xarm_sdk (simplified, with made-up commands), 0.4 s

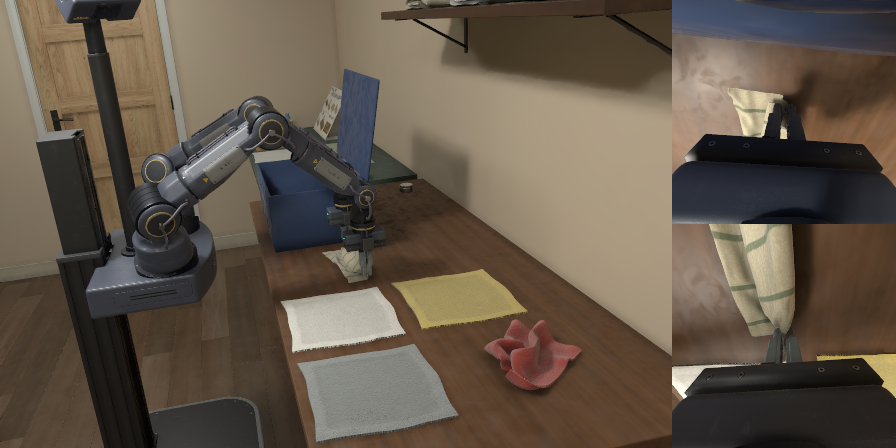R 587 -150 28, 0 0 -100, 100 1 0, 4. L 586 74 28, 0 1 -100, 100 1 0, 8. Base. Camera 247 -1635 711, 17 93 -33, 98 -20 -8
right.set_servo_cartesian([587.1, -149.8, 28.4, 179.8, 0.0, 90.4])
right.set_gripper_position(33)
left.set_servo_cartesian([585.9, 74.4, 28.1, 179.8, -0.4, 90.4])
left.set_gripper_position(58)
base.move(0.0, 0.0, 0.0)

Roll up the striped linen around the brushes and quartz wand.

right.set_servo_cartesian([579.8, -149.3, 27.8, 174.6, -0.1, 90.5])
right.set_gripper_position(14)
left.set_servo_cartesian([577.8, 74.0, 27.9, 174.3, -0.3, 90.4])
left.set_gripper_position(39)
